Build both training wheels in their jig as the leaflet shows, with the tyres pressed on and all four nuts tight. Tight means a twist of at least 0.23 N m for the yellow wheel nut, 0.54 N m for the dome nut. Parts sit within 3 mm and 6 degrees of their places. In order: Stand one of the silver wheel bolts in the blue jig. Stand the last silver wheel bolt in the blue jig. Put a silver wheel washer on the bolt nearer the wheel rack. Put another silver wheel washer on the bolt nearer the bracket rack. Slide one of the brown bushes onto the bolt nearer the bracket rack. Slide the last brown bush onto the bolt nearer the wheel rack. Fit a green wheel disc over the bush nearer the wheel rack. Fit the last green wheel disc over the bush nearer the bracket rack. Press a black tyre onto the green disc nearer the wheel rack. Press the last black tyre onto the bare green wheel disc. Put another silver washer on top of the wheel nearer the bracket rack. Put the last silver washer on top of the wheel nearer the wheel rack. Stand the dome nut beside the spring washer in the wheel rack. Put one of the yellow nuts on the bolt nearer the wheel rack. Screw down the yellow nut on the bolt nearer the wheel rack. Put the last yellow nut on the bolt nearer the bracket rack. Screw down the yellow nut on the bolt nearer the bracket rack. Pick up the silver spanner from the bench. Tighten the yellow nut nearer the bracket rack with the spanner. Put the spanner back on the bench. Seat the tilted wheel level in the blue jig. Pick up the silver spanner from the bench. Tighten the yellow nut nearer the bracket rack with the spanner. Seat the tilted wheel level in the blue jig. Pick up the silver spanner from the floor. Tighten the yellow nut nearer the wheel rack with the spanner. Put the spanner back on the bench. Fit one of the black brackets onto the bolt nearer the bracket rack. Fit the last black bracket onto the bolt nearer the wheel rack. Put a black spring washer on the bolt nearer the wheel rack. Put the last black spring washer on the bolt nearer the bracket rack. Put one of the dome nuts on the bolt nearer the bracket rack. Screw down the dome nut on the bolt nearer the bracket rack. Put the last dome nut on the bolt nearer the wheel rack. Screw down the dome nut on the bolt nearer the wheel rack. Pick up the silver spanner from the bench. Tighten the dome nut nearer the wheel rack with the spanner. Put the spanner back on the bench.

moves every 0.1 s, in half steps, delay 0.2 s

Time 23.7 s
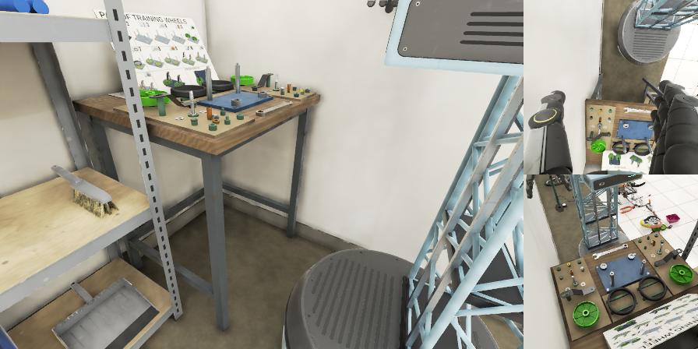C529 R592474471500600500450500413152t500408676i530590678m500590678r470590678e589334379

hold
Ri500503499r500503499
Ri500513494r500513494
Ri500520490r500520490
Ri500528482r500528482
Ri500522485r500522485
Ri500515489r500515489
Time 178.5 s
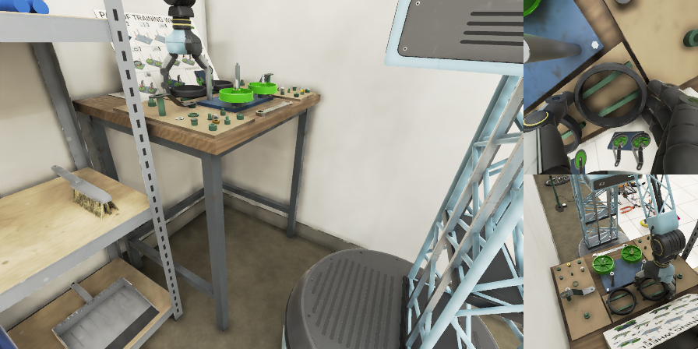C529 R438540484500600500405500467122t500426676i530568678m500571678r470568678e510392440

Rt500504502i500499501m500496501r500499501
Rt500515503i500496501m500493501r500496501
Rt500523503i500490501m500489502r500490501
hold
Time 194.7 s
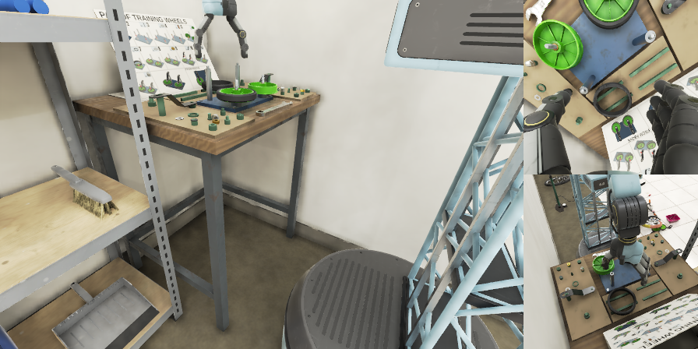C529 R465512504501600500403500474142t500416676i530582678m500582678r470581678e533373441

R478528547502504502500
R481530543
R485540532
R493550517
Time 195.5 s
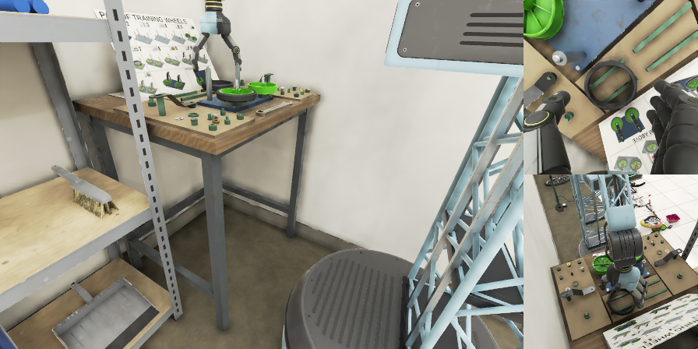C529 R460528517500600500403500476142t500416676i530582678m500582678r470581678e526390452

hold
hold
hold
hold
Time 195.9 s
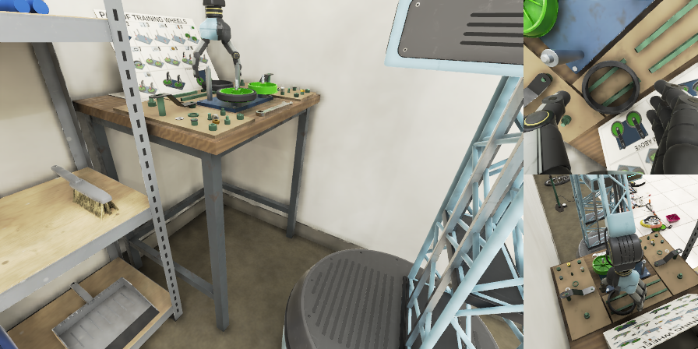C529 R460530517500600500403500476142t500416676i530582678m500582678r470581678e526391452

R498526500
R496550499t500501500i500499500m500499500r500499500
R498558500
R498540500
R500518500
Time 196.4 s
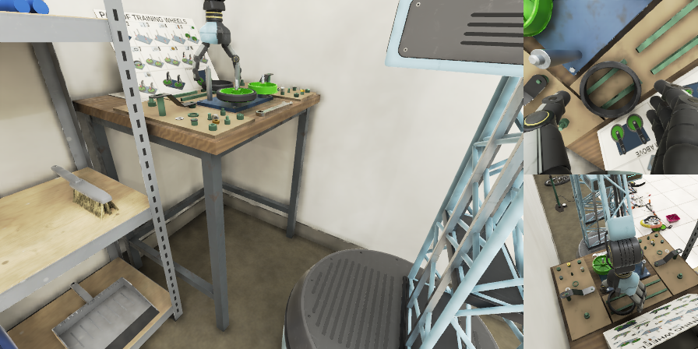C529 R459537517500600500403500476141t500417676i530581678m500581678r470581678e524395454

hold
R500500500
hold
hold
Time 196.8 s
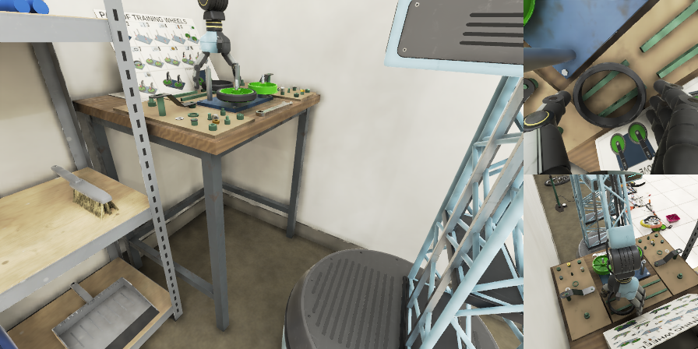C529 R459540517500600500403500476140t500417676i530581678m500581678r470580678e523397455

Rt500503500i500496500m500497500r500497500
Rt500506500i500493500m500493500r500493500
Rt500509500i500490500m500490500r500490500
Rt500510500i500490500m500489500r500489500
Rt500508500i500489500m500489500r500489500
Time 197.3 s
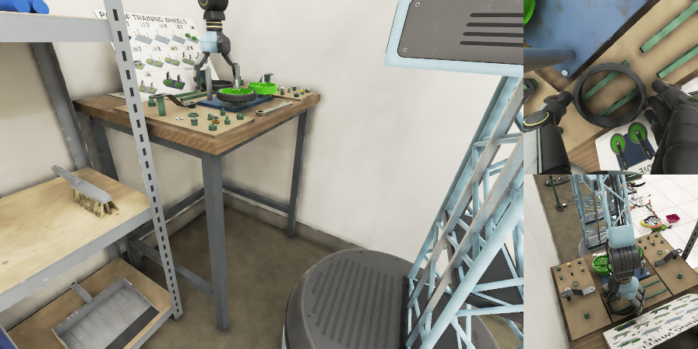C529 R459540517500600500403500476128t500423676i530574678m500574678r470574678e523397455

Rt500498500i500489500m500501500r500489500
Rt500499501i500499500m500498501r500499500
Rt500509502i500499500m500494501r500499500
Rt500520503i500496501m500488501r500496501
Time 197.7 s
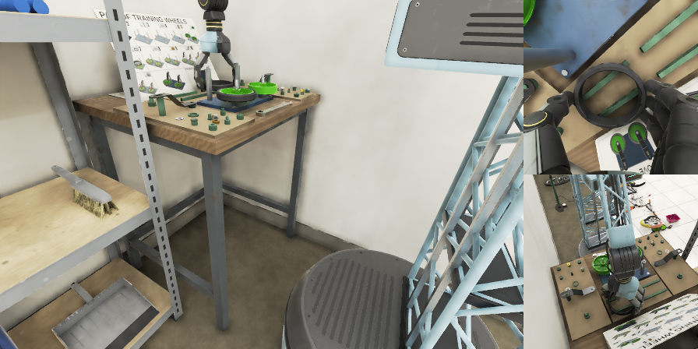C529 R459540517500600500403500476125t500423676i530564678m500571678r470564678e523397455

Rt500522502i500492501m500488501r500492501
Rt500521502i500487501m500483501r500487501
R500498500t500523500i500487500
R500482500r500487500
R500460500r500488500
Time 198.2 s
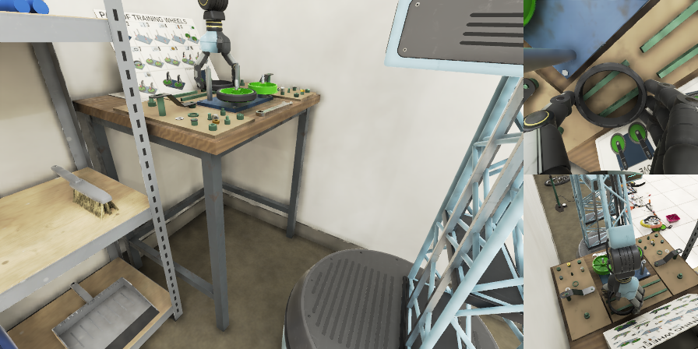C529 R459540517500600500403500476120t500427677i530564678m500570678r470564678e523397455

R500438498
R500428498
R500424500
R502424498
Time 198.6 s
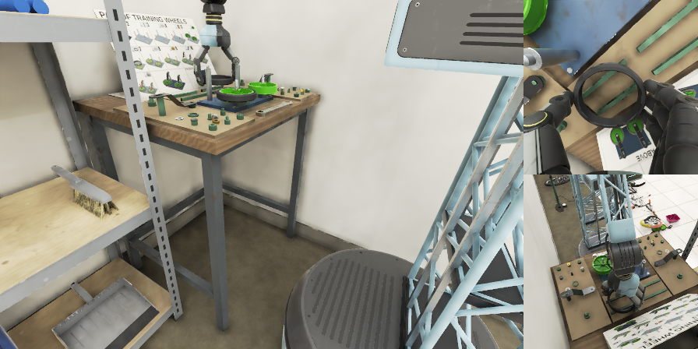C529 R459531517500600500403500476120t500426676i530563678m500569678r470563678e526390452

R516426491
R532432484
R551456471
R560482463
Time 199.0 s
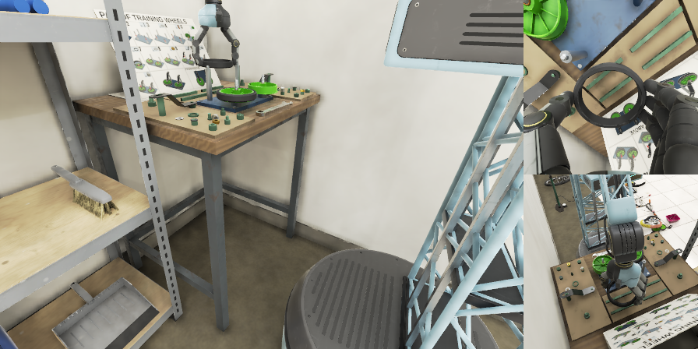C529 R461516516500600500403500476120t500426676i530563678m500569678r470563678e531381447

R566500458
R566500458
R568500457
R568500457
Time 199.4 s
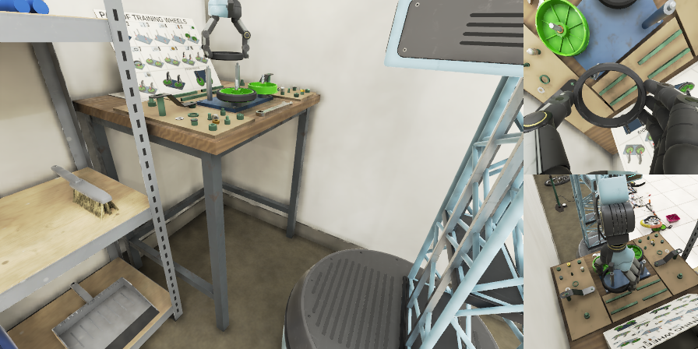C529 R473513509499600500403500476120t500426676i530563678m500569678r470563678e538371442

R568500457
R568498459
R566498458
R564502458
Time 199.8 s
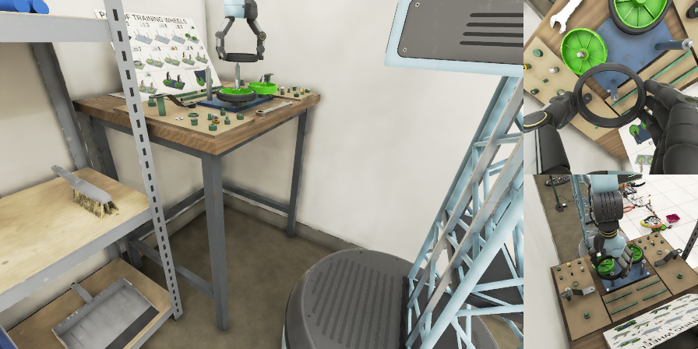C529 R487513500499600500403500476120t500426676i530563678m500569678r470563678e546363437

R561516459
R554532464
R535546477
R518554489
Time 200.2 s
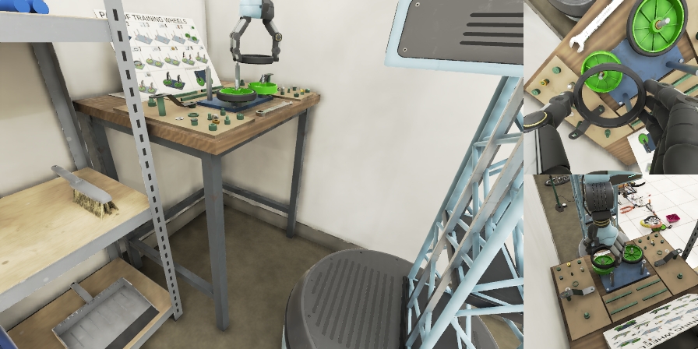C529 R500515492499600500403500476120t500426676i530563678m500569678r470563678e551359434

R507558497
R504556499
R502534498
hold
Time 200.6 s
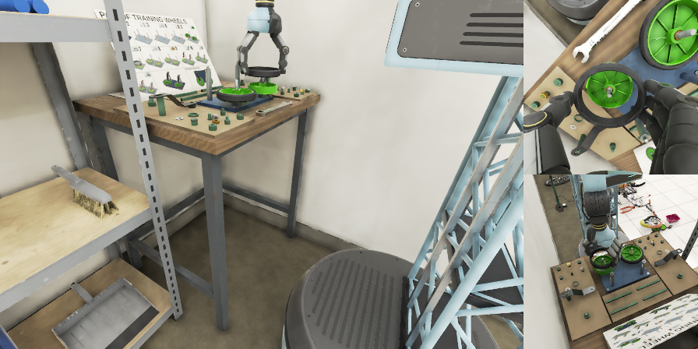C529 R504526489500600500403500476120t500426676i530563678m500569678r470563678e548364439

R500498500
hold
R500500500
hold
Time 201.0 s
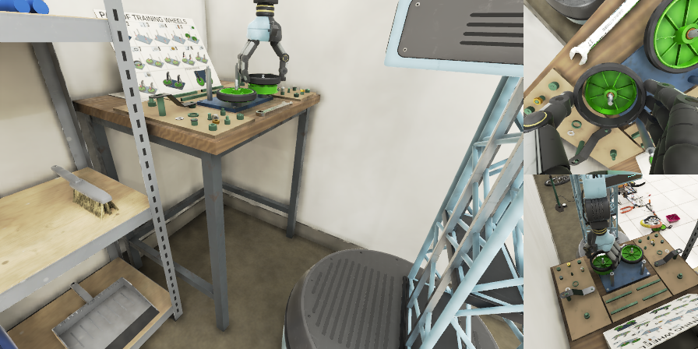C529 R504529489500600500403500476120t500426676i530563678m500569678r470563678e548365440

hold
R500502500
R500506500
R500510500
R498510500
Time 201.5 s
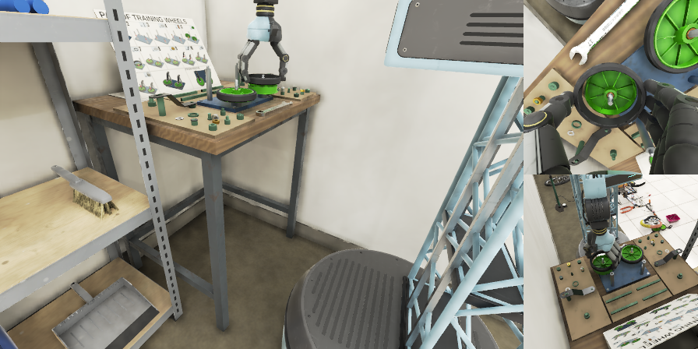C529 R504529489500600500403500476120t500426676i530563678m500569678r470563678e547365440

R500510498
R500508498
R500508500
R500510500
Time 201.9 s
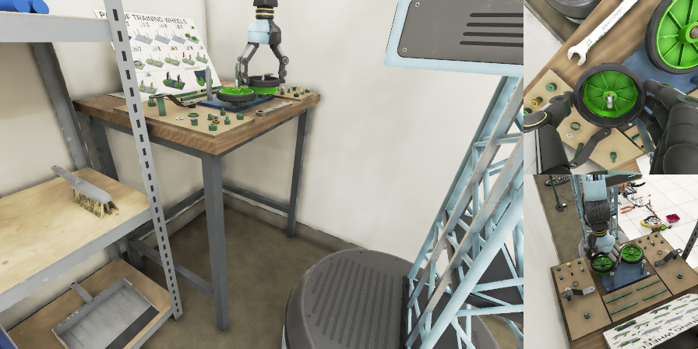C529 R504531489500600500403500476120t500426676i530563678m500569678r470563678e547366441

R500510500
R500508500t500523500i500488500m500483500r500488500
hold
hold
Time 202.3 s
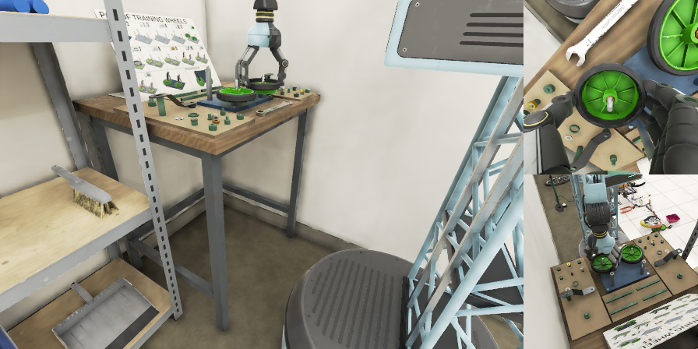C529 R504533489500600500403500476113t500430676i530560678m500567678r470560678e546367442

Ri500489500
R500500500
hold
R500502500
R500504500
R500508500
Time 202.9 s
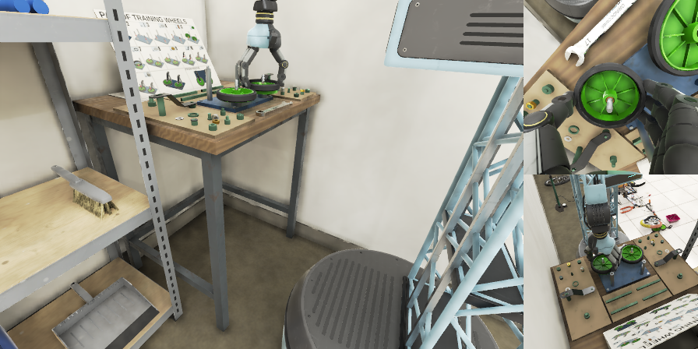C529 R504534489500600500403500476113t500430676i530560678m500566678r470560678e546367442

R500510500
R500508500
R500506500
R500504500
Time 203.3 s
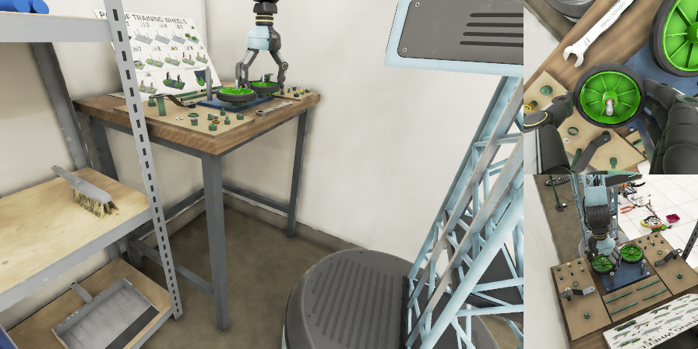C529 R504536489500600500403500476113t500430676i530560678m500566678r470560678e545368443

R500504500
R500506498
R500508500
R500508500
R500510500
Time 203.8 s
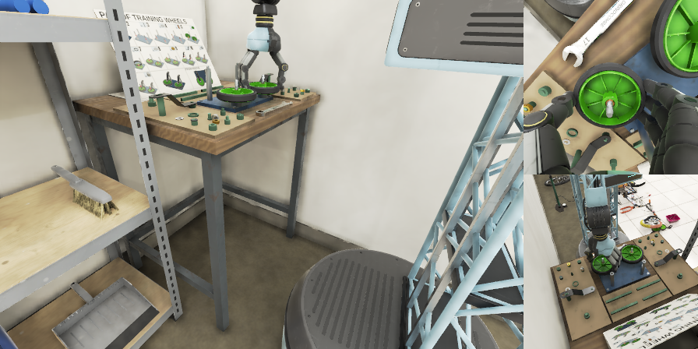C529 R504536489500600500403500476113t500430676i530559678m500566678r470559678e545369443

R500512498
R500514498
hold
R500514500
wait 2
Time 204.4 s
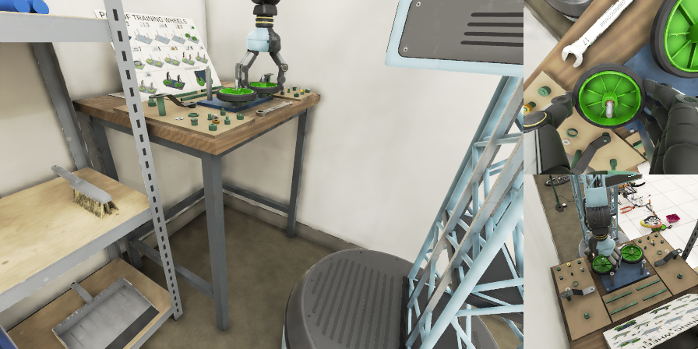C529 R504537489500600500403500476113t500430675i530559678m500566678r470559678e544369444

R500506498
R500500498
R500498500
R500496500
R502494500
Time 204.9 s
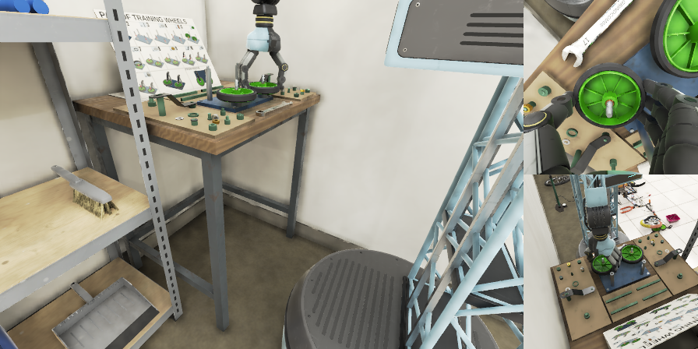C529 R504536489500600500403500476113t500430675i530559678m500566678r470559678e545369443

R502492500
hold
hold
hold
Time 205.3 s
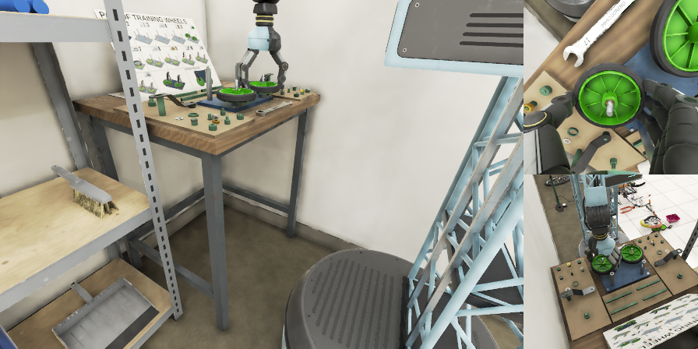C529 R504535489500600500403500476113t500430675i530559678m500566678r470559678e545368443

R500502498
R500504498
R500506500
R500504500
